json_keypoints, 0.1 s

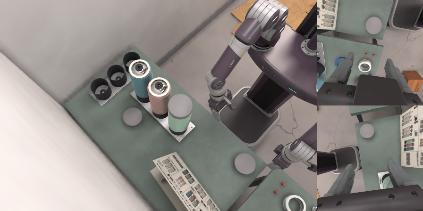R 451 -79 451, 0 41 -91, 100 0 0, 72. L 453 216 449, 0 0 -100, -100 1 0, 72. Base. Camera 894 16 1574, -22 -27 -94, -71 70 -4
{"right": {"points": [451.0, -128.7, 560.7, 405.0, -78.9, 451.5, 497.0, -79.1, 451.4]}, "left": {"points": [453.4, 216.1, 568.6, 407.3, 216.2, 448.6, 499.2, 215.3, 448.5]}, "base": [0.0, 0.0, 0.000]}

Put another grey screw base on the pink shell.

{"right": {"points": [451.9, -130.5, 559.9, 405.8, -80.3, 451.0, 497.8, -80.5, 450.8]}, "left": {"points": [454.4, 214.3, 568.4, 408.2, 214.8, 448.5, 500.1, 213.9, 448.3]}, "base": [-12.8, 27.8, -0.002]}
